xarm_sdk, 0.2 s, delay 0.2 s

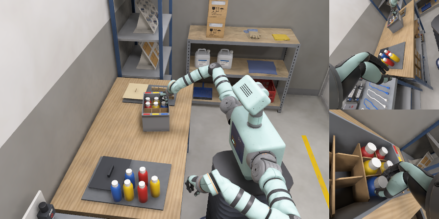R 386 -649 132, 0 2 -100, 56 -83 -2, 33, tips 13 16 104, 18 62 106, 4 62 106. L 363 280 341, 4 -4 -100, -50 86 -6, 12, tips 12 -27 105, 17 -52 105, 4 -51 106. Base. Camera 554 993 1307, -8 -80 -60, -99 11 -1
right.set_servo_cartesian([385.5, -649.0, 131.7, -179.1, -0.4, 34.1])
right.set_gripper_position(350)
right.move_thumb(12.5, 16.2, 103.9)
right.move_index(18.0, 62.0, 105.7)
right.move_middle(3.7, 61.9, 105.6)
left.set_servo_cartesian([362.7, 280.1, 340.9, -176.8, 1.1, -149.9])
left.set_gripper_position(125)
left.move_thumb(12.1, -27.1, 104.8)
left.move_index(17.5, -51.6, 105.4)
left.move_middle(3.5, -51.5, 105.6)
base.move(0.0, 0.0, 0.0)

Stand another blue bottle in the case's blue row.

right.set_servo_cartesian([387.3, -643.7, 189.4, -179.3, -0.5, 34.3])
right.set_gripper_position(422)
right.move_thumb(12.5, 12.1, 104.9)
right.move_index(18.0, 66.5, 105.7)
right.move_middle(3.7, 66.4, 105.6)
left.set_servo_cartesian([362.5, 280.3, 341.0, -176.7, 1.1, -149.9])
left.set_gripper_position(124)
left.move_thumb(12.1, -26.9, 104.9)
left.move_middle(3.6, -51.5, 105.6)
base.move(0.0, 0.1, 0.0)
